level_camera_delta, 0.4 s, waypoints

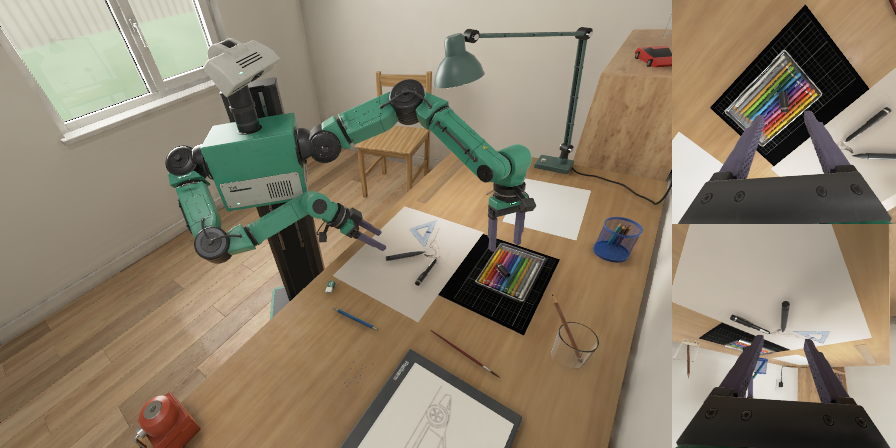R 35 667 760, 71 70 6, -9 0 100, 59. L 360 646 668, 4 99 -15, -98 1 -20, 60. Camera 1499, -9 61 79, 99 14 0

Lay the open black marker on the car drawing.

R496488500500500500500 L501482501500500501500
